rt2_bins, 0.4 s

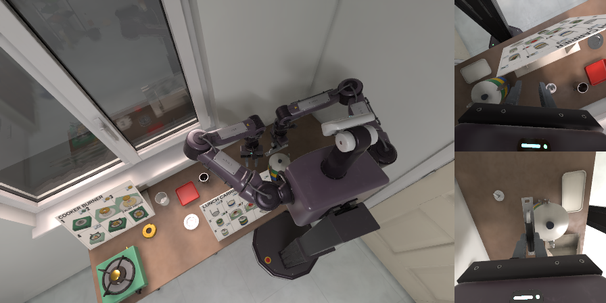R 433 -31 1033, 0 0 -100, -99 -14 0, 15. L 338 169 1103, -23 8 -97, 33 94 0, 36. Base. Camera -147 378 2118, 51 -9 -85, -31 -95 -8

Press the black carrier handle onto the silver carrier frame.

0 122 150 127 128 128 148 255 128 129 128 128 128 128 172 128 128 128
